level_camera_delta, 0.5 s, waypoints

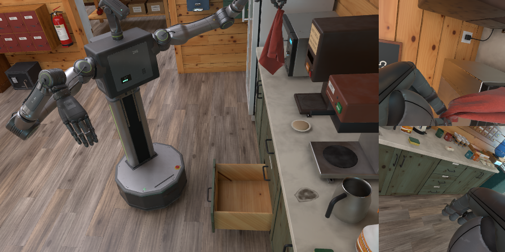R -489 700 874, 0 100 0, 63 0 -78, 114, tips 18 -13 147, 25 124 148, 5 125 149, -15 125 145, -33 123 122. L 491 554 1757, 25 77 58, -92 0 40, 0, tips 16 -45 149, 20 -61 149, 7 -53 75, -12 -51 66, -26 -50 61. Camera 1947, -6 63 78, 100 10 0

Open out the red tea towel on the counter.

R500500500500500500500 L520502583497475501500t503484495i503515495m500501500r500500500l501501501
